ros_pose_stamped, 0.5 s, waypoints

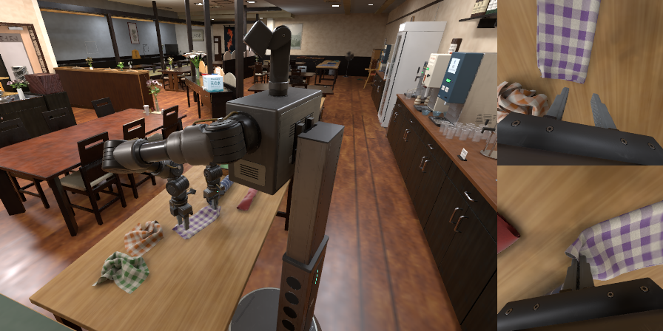R 425 -69 35, 0 0 -100, 18 98 0, 2. L 407 171 88, 0 0 -100, -99 16 0, 42. Base. Camera -329 749 841, 49 -75 -45, -83 -55 0
right_pose: {position: {x: 0.4246, y: -0.0687, z: 0.0348}, orientation: {x: 0.090, y: 0.996, z: 0.000, w: 0.001}}
right_gripper: {position: 0.0024}
left_pose: {position: {x: 0.4074, y: 0.1709, z: 0.0877}, orientation: {x: 0.649, y: -0.760, z: 0.000, w: 0.001}}
left_gripper: {position: 0.0419}
base: {forward: 0.0000, left: 0.0000, turn_left: 0.000}

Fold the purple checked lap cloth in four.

right_pose: {position: {x: 0.3774, y: -0.0700, z: 0.0348}, orientation: {x: 0.206, y: 0.979, z: 0.000, w: 0.001}}
right_gripper: {position: 0.0053}
left_pose: {position: {x: 0.4073, y: 0.1704, z: 0.0868}, orientation: {x: 0.649, y: -0.760, z: 0.000, w: 0.001}}
base: {forward: 0.0000, left: 0.0000, turn_left: -0.001}
